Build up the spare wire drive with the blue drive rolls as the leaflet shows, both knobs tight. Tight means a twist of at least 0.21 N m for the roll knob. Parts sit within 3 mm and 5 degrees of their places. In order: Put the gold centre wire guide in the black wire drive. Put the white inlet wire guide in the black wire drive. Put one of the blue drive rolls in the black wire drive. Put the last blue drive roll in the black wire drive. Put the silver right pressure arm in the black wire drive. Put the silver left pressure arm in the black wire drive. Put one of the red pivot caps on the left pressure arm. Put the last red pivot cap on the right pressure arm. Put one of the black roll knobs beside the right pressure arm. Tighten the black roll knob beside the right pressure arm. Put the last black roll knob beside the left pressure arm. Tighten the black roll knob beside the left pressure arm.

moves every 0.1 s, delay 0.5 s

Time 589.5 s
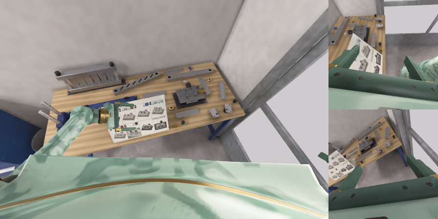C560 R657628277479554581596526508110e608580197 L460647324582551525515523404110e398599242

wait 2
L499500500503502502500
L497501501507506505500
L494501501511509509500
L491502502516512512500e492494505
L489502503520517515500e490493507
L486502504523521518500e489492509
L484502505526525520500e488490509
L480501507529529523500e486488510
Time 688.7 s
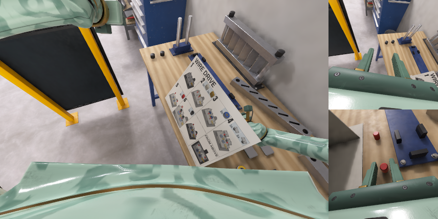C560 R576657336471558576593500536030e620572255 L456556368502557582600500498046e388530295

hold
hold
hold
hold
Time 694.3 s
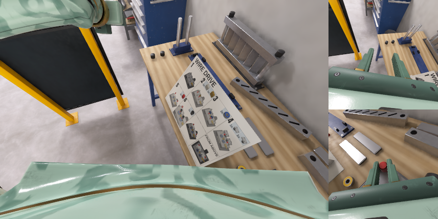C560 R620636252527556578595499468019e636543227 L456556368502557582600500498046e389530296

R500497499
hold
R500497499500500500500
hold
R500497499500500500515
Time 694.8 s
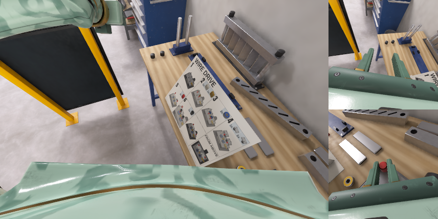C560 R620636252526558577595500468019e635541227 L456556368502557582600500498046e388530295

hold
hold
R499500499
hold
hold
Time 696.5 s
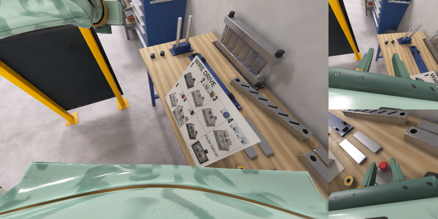C560 R620636252526558577595500468034e636541227 L456556368502557582600500498046e388530295

R483501551498492501506
R481503550498492501500
R480504550498492501500
R480505549497492501500
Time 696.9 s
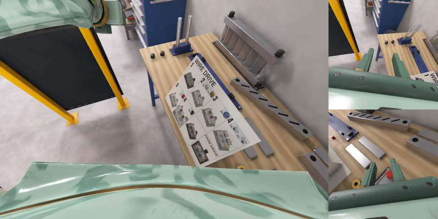C560 R617626261523560577596499472034e636529227 L456556368502557582600500498046e388530295

R480505549497492500500
R479506548497491500500
R478507548497491501500
R477507547497491501500
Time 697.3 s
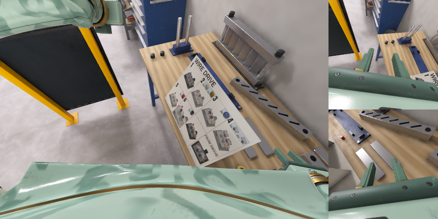C560 R609627283513562577599500483040e636531229 L456556368502557582600500498046e388530295

R476507545498491500500
R475508545498491500500
R475510545497492499500
R474510545497491499500
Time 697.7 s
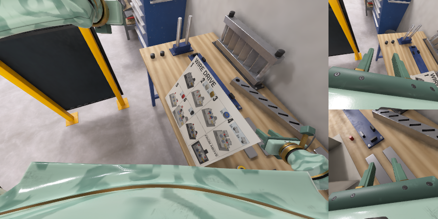C560 R599630305503566575600500496040e636541233 L456556368502557582600500498046e388530295

R473511543497491500500
R472512541497491499500e482516540
R471513541497491499500e479512543
R471515540497490499500e476511543
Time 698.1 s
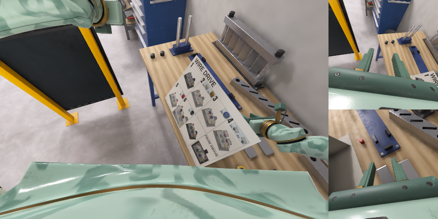C560 R590634323494568573600500508040e633550240 L456556368502557582600500498046e388530295

R472517537497491499500e474509541
R476519531497493499500e473508536
R482519522498494499500
R490512510
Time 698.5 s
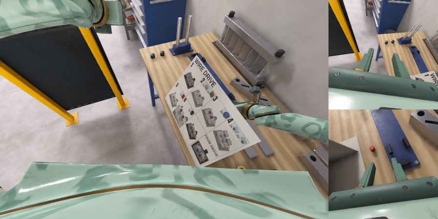C560 R576640344483571568597500524040e624562260 L456556368502557582600500498046e388530295

R497503502
hold
hold
hold
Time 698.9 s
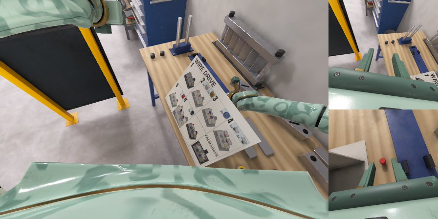C560 R565648358476574563594500535040e612566276 L456556368502557582600500498046e388530295

hold
R499509503
R498516507
R498516507
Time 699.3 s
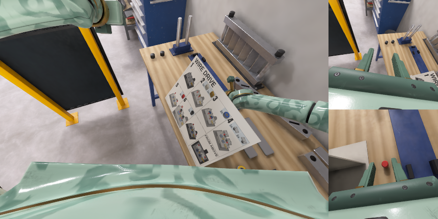C560 R564649359476574563593500536040e611566277 L456556368502557582600500498046e388530295

R499514503
R500513501
R500511500
R500506500
R500502500
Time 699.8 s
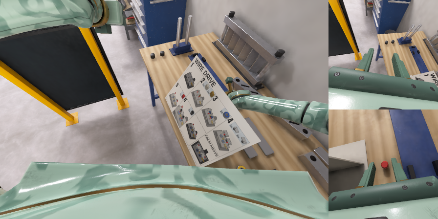C560 R564653361476574562593500536040e607569279 L456556368502557582600500498046e388530295

hold
R500500499500500500460
hold
hold
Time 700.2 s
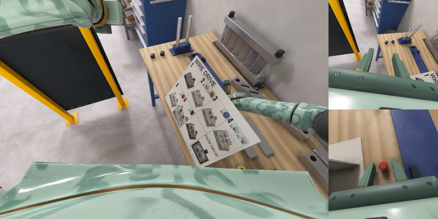C560 R563659362476574562593500536040e604572279 L456556368502557582600500498046e388530295

hold
hold
hold
R500482500
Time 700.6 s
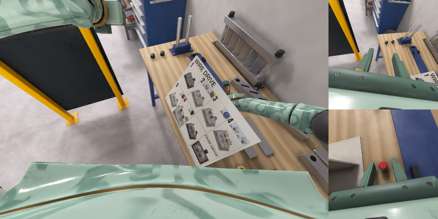C560 R563659362476574562593500536019e604572279 L456556368502557582600500498046e388530295

R502464499
R513457495499503500500
R525457490499507500500
R533460486500509500500
R538462485500510500500
